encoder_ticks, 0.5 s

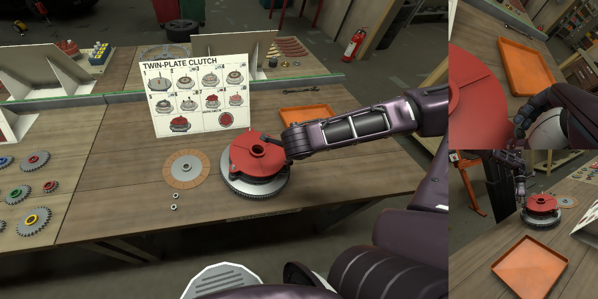R joints 117 60 -146 133 46 -81 133, 401 -299 976, 0 0 -100, 62 -79 0, 18, tips 13 24 105, 20 54 106, 6 55 105, -8 34 55, -17 33 50. Torso joints 735. Base. Head -13 52. Camera 124 -20 1449, 60 -14 -79, -23 -97 0
3377,2735,386,3556,2568,1130,3563,18,13,24,105,20,54,106,6,55,105,-8,34,55,-17,33,50,735,0,0,2048,1897,2639

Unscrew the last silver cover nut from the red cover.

3377,2736,386,3555,2568,1131,3562,0,14,32,102,20,48,104,5,51,103,-8,34,52,-18,33,46,735,0,0,2048,1897,2639
